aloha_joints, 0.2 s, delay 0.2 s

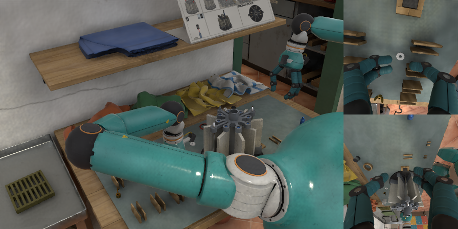R joints 102 94 -52 116 119 -90 -128, 428 -252 193, 0 26 -97, -100 0 0, 53, tips 0 -36 145, 12 35 146, -12 35 146. L joints 120 81 -94 129 -84 75 -104, 410 210 47, 0 0 -100, -100 -8 0, 32, tips 0 25 129, 12 -24 130, -12 -24 130. Torso joints 378. Base. Camera -257 574 753, 74 -41 -53, -51 -86 -6
[2.099, 1.413, -1.636, 2.243, -1.458, 1.301, -1.807, 0.25, 0.000, 0.025, 0.129, 0.012, -0.024, 0.130, -0.012, -0.024, 0.130, 1.786, 1.648, -0.910, 2.032, 2.071, -1.569, -2.236, 0.42, 0.000, -0.036, 0.145, 0.012, 0.035, 0.146, -0.012, 0.035, 0.146, 0.378, 0.000, 0.000, 0.000]

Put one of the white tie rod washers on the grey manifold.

[2.045, 1.393, -1.655, 2.246, -1.524, 1.260, -1.786, 0.25, 0.000, 0.025, 0.129, 0.012, -0.024, 0.130, -0.012, -0.023, 0.131, 1.786, 1.648, -0.910, 2.032, 2.071, -1.569, -2.236, 0.43, 0.000, -0.036, 0.145, 0.012, 0.036, 0.146, -0.012, 0.035, 0.146, 0.378, 0.000, 0.000, 0.000]
